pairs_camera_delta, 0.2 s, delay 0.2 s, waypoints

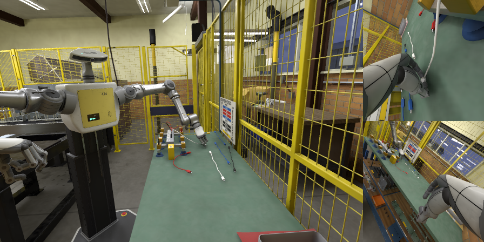R -419 150 514, 29 89 36, 80 -43 42, 12, tips 16 31 122, 18 71 124, 7 47 80, -11 43 72. L 180 191 1440, 44 87 23, -9 -21 97, 1, tips 18 -39 122, 19 -65 123, 7 -47 79, -11 -43 71. Base. Camera 1369, -4 -97 -22

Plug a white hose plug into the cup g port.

R: grip=-1 thumb thumb_x=+0 thumb_y=+0 thumb_z=+0 index index_x=+0 index_y=+0 index_z=+0 middle middle_x=+0 middle_y=+0 middle_z=+0 ring ring_x=+0 ring_y=+1 ring_z=-1 | L: position x=-1 y=-34 z=-6 grip=-1 thumb thumb_x=+0 thumb_y=-6 thumb_z=-2 index index_x=+1 index_y=+5 index_z=-2 middle middle_x=+0 middle_y=+0 middle_z=-6 ring ring_x=+1 ring_y=+0 ring_z=-5 | base forward=+0 left=+1 turn_left=-0.1
